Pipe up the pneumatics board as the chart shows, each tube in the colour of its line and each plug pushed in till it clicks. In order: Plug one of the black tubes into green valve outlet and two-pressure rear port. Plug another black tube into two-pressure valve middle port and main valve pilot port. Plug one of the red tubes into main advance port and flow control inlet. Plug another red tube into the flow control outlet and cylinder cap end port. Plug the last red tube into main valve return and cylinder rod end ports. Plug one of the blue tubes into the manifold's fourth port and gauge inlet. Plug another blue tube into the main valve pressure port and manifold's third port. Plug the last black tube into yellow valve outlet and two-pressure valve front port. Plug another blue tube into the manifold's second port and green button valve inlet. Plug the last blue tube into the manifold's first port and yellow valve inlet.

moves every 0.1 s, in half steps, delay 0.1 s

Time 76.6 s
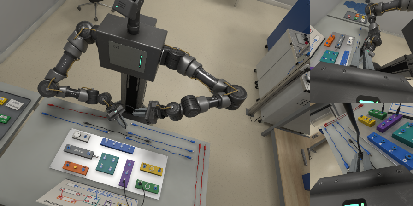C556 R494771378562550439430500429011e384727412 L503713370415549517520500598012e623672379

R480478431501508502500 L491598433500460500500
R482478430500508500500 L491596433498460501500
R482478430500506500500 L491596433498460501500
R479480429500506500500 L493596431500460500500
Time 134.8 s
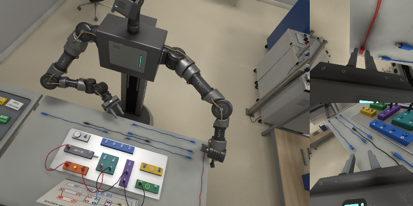C556 R484775399562550439430500429039e375745441 L630788356512589544403500526022e616688372

hold
hold
L498500501500500500478
hold
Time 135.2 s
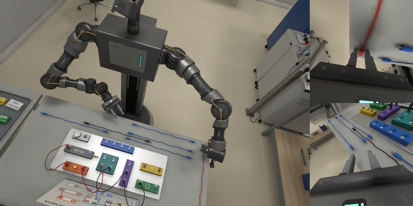C556 R484775399562550439430500429039e375745441 L630789356512589544403500526017e615689372

hold
hold
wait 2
L500492500
L500484497498500501500e504480502
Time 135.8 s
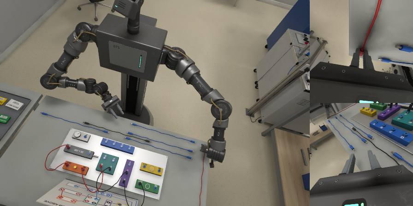C556 R484775399562550439430500429039e375745441 L630789356512589544403500526012e615689372

L497472490494500502500
L494460485490500503500
L492444471483500504500
L491432460477500506500
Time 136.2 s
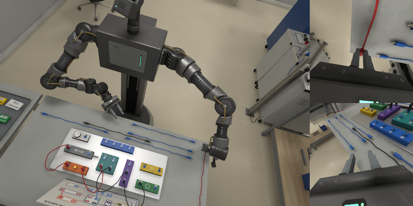C556 R484775399562550439430500429039e375745441 L629783353511591539403500526012e618683374

L484424447470500507500
L481420440464500508500
L479418434463500510500
L481418432462500512500
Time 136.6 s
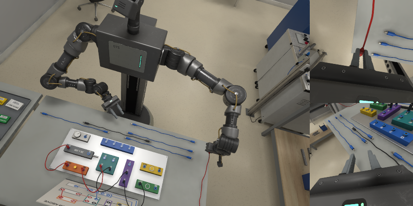C556 R484775399562550439430500429039e374745441 L626767342505598518403500526012e627674383

L481420432461500511500
L482422434461500511500
L483424436461500511500
L483426436461500511500
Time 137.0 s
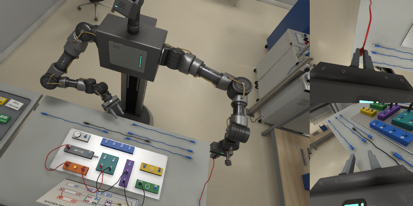C556 R484775399562550439430500429039e374745441 L622750328497599490403500526012e634669392

L482428434461498511500
L483428436463498510500
L483428436463500510500
L485426437460500509500
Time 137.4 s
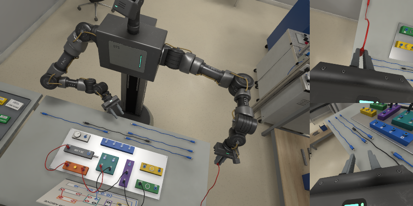C556 R484775399562550439430500429039e374745441 L619735314491593464403500525012e638669398

L484422443461500511500
L486416449463500510500
L489406454464500508500e510496520
L491400460467500509500e508492519
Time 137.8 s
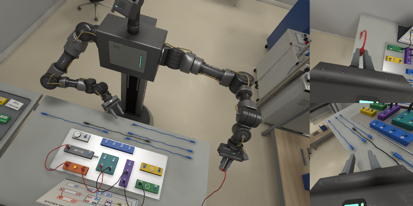C556 R484775399562550439430500429039e374745441 L616716302484577438403500525012e641670404

L491392467467500509500
L491388474469500508500
L492386479471500508500
L491388484473502507500
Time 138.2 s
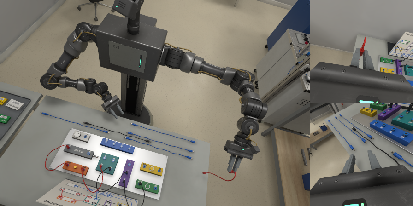C556 R484775399562550439430500429039e375745441 L614696296481562424403500525012e642669406

L486398498477508506500
L480414517482512506500
L472432540486520505500
L464450563491526504500
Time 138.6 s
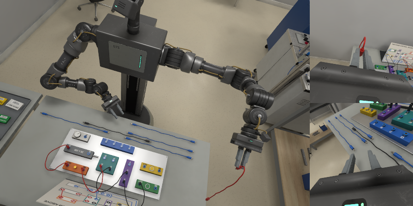C556 R484775399562550439430500429039e375745441 L611676297473549417405500531012e643668408

L459464584494534502500
L453474600498538501500
L449482608500542500500
L448484609501542502500
